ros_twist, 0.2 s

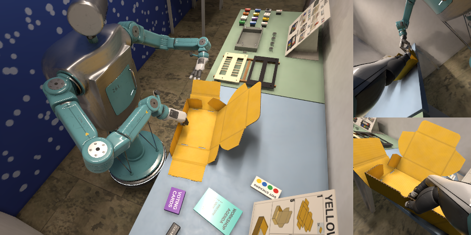R 458 -14 835, -8 34 -94, 99 14 -4, 0, tips 15 38 124, 21 49 125, 4 51 124. L 443 315 815, 14 -33 -93, -13 93 -35, 29, tips 56 -104 75, 27 -143 96, 5 -152 103. Base. Camera 763 -569 1590, -33 57 -75, 91 39 -11

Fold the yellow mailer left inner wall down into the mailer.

right_twist: {linear: {x: 0.000, y: 0.000, z: 0.000}, angular: {x: 0.00, y: 0.00, z: 0.00}}
right_gripper: {position: 0.000}
right_thumb: {thumb_x: 0.000, thumb_y: 0.000, thumb_z: 0.000}
right_index: {index_x: 0.000, index_y: 0.000, index_z: 0.000}
right_middle: {middle_x: 0.000, middle_y: 0.000, middle_z: 0.000}
left_twist: {linear: {x: 0.017, y: -0.067, z: 0.082}, angular: {x: 0.12, y: 0.12, z: -0.01}}
left_gripper: {position: 0.030}
left_thumb: {thumb_x: 0.000, thumb_y: 0.000, thumb_z: 0.000}
left_index: {index_x: 0.000, index_y: 0.000, index_z: 0.000}
left_middle: {middle_x: 0.000, middle_y: -0.005, middle_z: -0.004}
cmd_vel: {linear: {x: 0.000, y: 0.000}, angular: {z: 0.00}}
